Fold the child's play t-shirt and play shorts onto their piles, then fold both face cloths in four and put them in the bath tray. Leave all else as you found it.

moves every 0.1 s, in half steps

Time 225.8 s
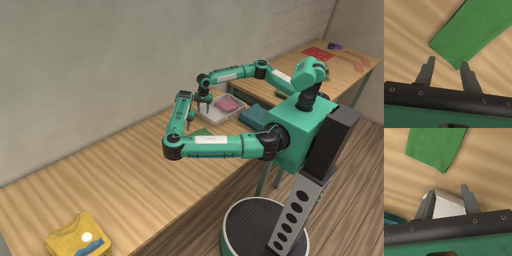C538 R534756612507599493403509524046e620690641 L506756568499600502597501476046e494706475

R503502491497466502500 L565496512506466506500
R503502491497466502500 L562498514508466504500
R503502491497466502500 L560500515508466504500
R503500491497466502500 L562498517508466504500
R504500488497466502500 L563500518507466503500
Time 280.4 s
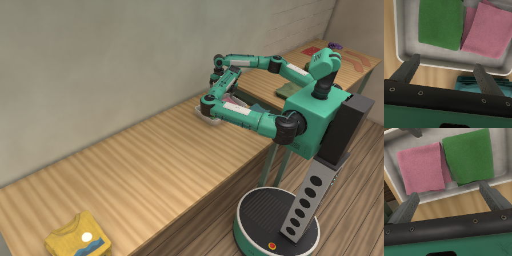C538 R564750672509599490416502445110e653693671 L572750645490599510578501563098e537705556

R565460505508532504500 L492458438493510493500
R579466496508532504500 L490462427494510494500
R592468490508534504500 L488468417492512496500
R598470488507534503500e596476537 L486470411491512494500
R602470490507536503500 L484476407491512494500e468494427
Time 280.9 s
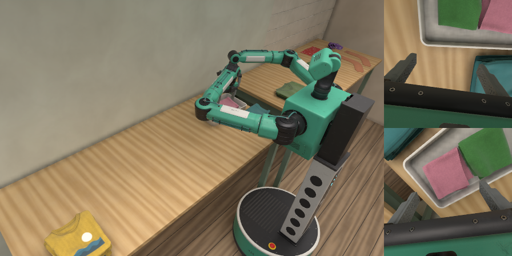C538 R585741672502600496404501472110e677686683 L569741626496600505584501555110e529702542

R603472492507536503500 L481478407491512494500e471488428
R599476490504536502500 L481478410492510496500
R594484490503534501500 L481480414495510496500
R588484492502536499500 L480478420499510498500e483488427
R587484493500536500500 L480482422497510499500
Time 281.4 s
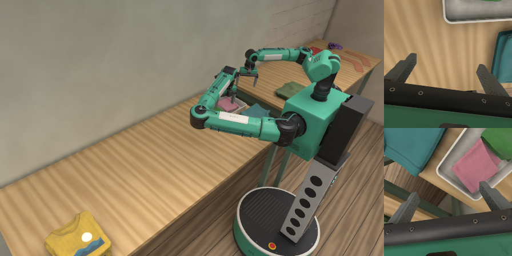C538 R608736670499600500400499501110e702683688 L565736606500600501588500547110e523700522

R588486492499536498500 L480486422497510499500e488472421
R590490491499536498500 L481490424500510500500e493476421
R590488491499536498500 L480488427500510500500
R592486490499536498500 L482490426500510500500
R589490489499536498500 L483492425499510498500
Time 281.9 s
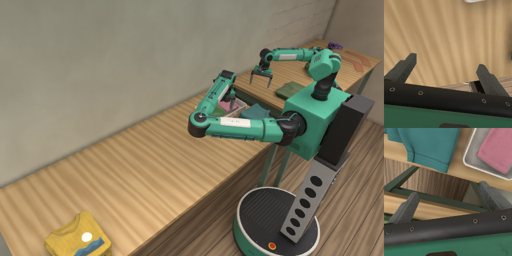C538 R631733668500600500406499534110e724683687 L559733586500600501592500538110e521696501

R579494488500532500500 L485496431498510501500
R548498492500520500500 L491498458498506501500
R518500498499508498500 L499500484
hold
L500500500
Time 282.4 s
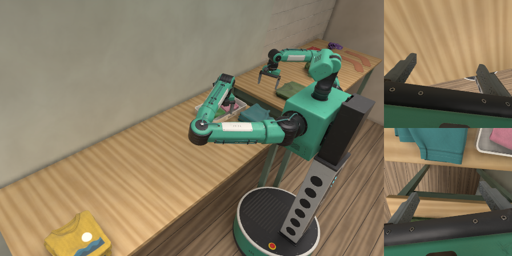C538 R644733666500600500414500551110e735684686 L557732575500600500594500533110e522697491

hold
R502496496
hold
R501496497 L501498497
hold
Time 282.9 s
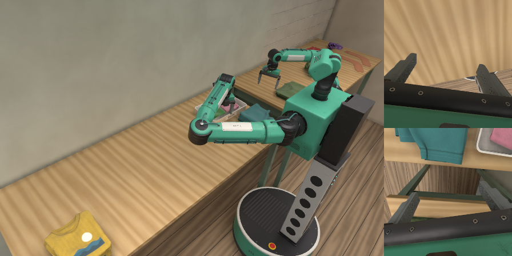C538 R644732666500600500414500551110e735684686 L557732575500600500594500533110e522697491

hold
hold
hold
hold
hold
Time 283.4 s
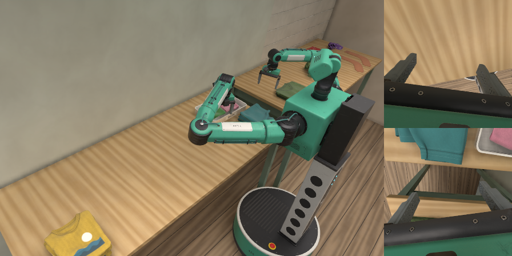C538 R644732666500600500414500551110e734684686 L557732575500600500594500533110e522697491

done
